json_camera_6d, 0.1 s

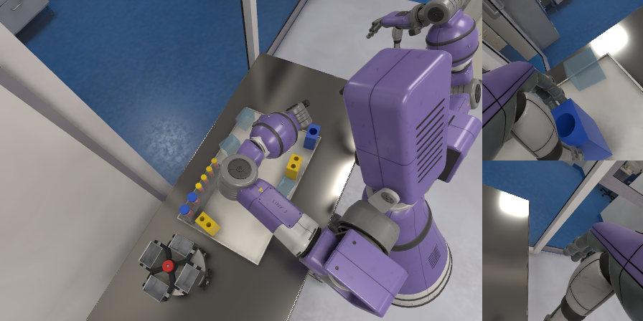R 487 -400 943, 11 40 91, -56 -73 39, 96, tips 15 -12 123, 21 106 124, 4 106 125, -12 107 122. L 106 -105 1044, 10 40 91, 89 38 -27, 57, tips 15 -9 125, 24 -81 126, 7 -81 125, -10 -40 60. Base. Camera 1030, -11 -40 -91
{"right": {"position": [0.487, -0.400, 0.943], "rotation": [-0.822, 0.550, -0.145, -0.559, -0.733, 0.387], "gripper": 0.096, "thumb": [0.015, -0.012, 0.123], "index": [0.021, 0.106, 0.124], "middle": [0.004, 0.106, 0.125], "ring": [-0.012, 0.107, 0.122]}, "left": {"position": [0.106, -0.105, 1.044], "rotation": [0.452, -0.835, 0.315, 0.886, 0.379, -0.268], "gripper": 0.057, "thumb": [0.015, -0.009, 0.125], "index": [0.024, -0.081, 0.126], "middle": [0.007, -0.081, 0.125], "ring": [-0.010, -0.040, 0.060]}, "base": [0.000, 0.000, 0.000]}

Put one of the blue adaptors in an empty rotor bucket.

{"right": {"position": [0.487, -0.400, 0.943], "rotation": [-0.822, 0.550, -0.145, -0.559, -0.733, 0.387], "gripper": 0.096, "thumb": [0.015, -0.012, 0.123], "index": [0.021, 0.106, 0.124], "middle": [0.004, 0.106, 0.125], "ring": [-0.013, 0.107, 0.122]}, "left": {"position": [0.083, -0.090, 1.010], "rotation": [0.453, -0.834, 0.316, 0.885, 0.378, -0.270], "gripper": 0.042, "thumb": [0.017, -0.039, 0.120], "index": [0.022, -0.065, 0.123], "middle": [0.006, -0.067, 0.122], "ring": [-0.010, -0.041, 0.058]}, "base": [0.000, 0.000, 0.000]}
